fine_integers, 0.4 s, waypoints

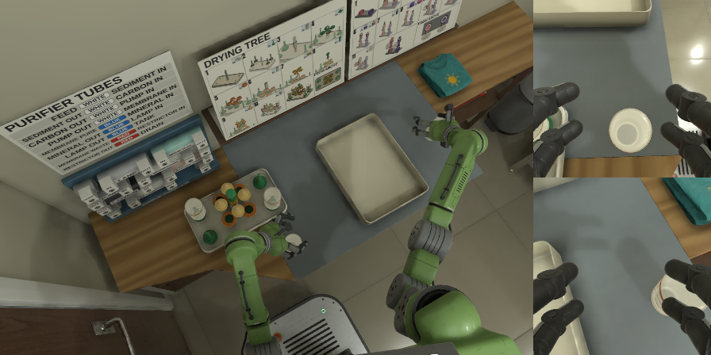R 555 -682 162, 63 -22 -75, -35 -94 -1, 71, tips 18 -44 147, 18 43 147, -18 43 146, -18 -43 146. L 430 -69 194, -2 -67 -74, -100 3 0, 70, tips 18 43 147, 18 -43 146, -18 -43 147, -18 43 146. Base. Camera 262 109 1397, 29 -15 -95, -47 -88 -1
55496,-68206,16216,27857,-5062,10651,7093,1837,-4367,14668,1842,4326,14661,-1842,4343,14626,-1842,-4324,14636,42951,-6860,19382,17616,-18192,6801,7038,1842,4325,14669,1842,-4313,14632,-1842,-4317,14672,-1842,4327,14631,0,0,0

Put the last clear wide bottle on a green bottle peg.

54686,-76368,15663,26795,-7158,10326,7103,1837,-4398,14665,1842,4354,14662,-1842,4285,14636,-1842,-4321,14625,41666,-8023,15935,16554,-18892,6370,7035,1842,4343,14670,1842,-4340,14634,-1842,-4285,14607,-1842,4356,14632,-6,8,2
